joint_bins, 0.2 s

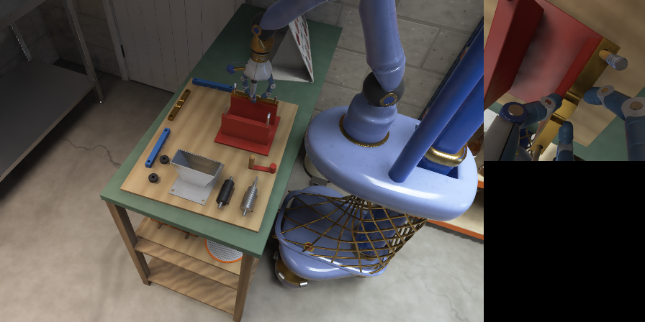R joints -24 19 -28 123 19 43 69, 429 11 129, -1 7 -100, 6 -100 -7, 32, tips 0 -11 148, 26 17 146, -25 17 146. Torso joints 530. Base. Camera 196 891 938, 17 -59 -79, -93 -35 6

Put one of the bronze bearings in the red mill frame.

129 129 128 128 129 128 127 34 128 112 137 131 140 131 125 140 131 128 128 128 128
